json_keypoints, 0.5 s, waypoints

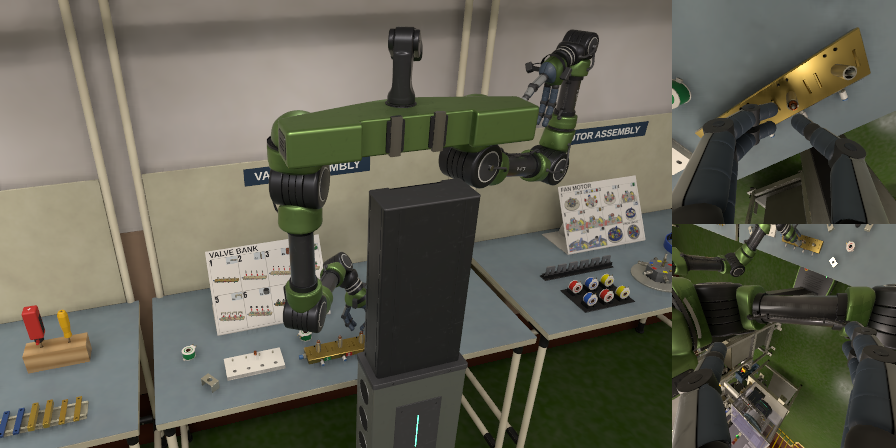R 164 -449 1665, -18 50 -85, 36 -77 -53, 126, tips 0 -75 146, 12 74 147, -12 74 147. L 327 -19 916, 0 0 -100, -60 -80 0, 15, tips 0 17 146, 12 -15 146, -12 -15 146. Base. Camera -1059 483 2111, 84 -26 -48, -30 -95 0
{"right": {"points": [186.0, -508.9, 1766.8, 137.4, -393.2, 1703.6, 190.3, -505.4, 1626.4], "thumb": [0.0, -74.8, 145.6], "index": [11.5, 73.6, 146.7], "middle": [-11.5, 73.6, 146.7]}, "left": {"points": [326.7, -19.5, 1036.3, 316.0, -33.4, 916.3, 337.1, -5.5, 916.3], "thumb": [0.0, 16.8, 145.5], "index": [11.5, -15.2, 146.4], "middle": [-11.5, -15.5, 146.2]}, "base": [0.0, 0.0, 0.000]}

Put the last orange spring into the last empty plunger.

{"right": {"points": [185.5, -507.9, 1767.1, 136.9, -392.3, 1703.9, 189.8, -504.5, 1626.7]}, "left": {"points": [357.9, 183.3, 1043.9, 358.0, 165.7, 923.9, 358.7, 200.8, 923.9], "thumb": [0.0, 16.9, 145.5], "index": [11.5, -15.3, 146.3], "middle": [-11.5, -15.4, 146.2]}, "base": [-0.2, 0.0, 0.000]}
